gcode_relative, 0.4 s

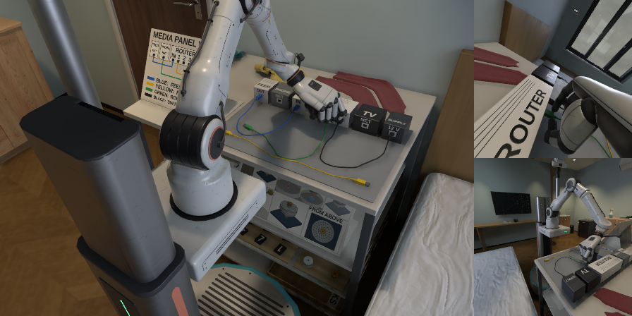R 660 -69 32, 12 -17 -98, -2 -99 17, 7, tips 22 46 154, 26 85 156, 9 64 89, -14 61 80, -31 60 72. Base. Camera -374 -469 797, 59 48 -65, 58 -81 -8

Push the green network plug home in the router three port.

G91 G1 X-6.1 Y0.3 Z-3.9 A-4.1 B-3.9 C2.0 S5.7
M100 (thumb) 2.2 1.1 0.1
M100 (index) -1.0 1.4 0.1
M100 (middle) -1.0 -2.1 13.5
M100 (ring) 0.4 -5.1 9.4
M100 (little) -0.2 -3.0 9.4
